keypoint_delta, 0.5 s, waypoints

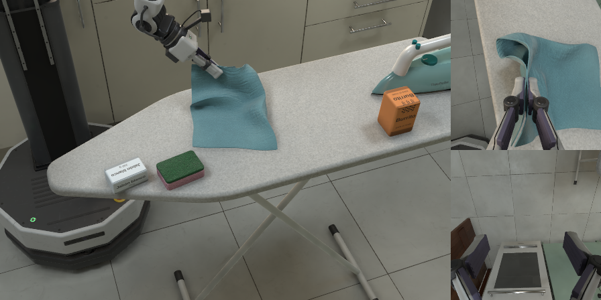R -590 793 732, 0 100 0, 94 0 33, 96. L -27 954 1178, 71 70 -6, 5 -14 -99, 3. Camera 1917, 0 73 69, 100 0 0

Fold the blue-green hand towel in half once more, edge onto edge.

R500500500500500500500500500 L514484446495504565493493556
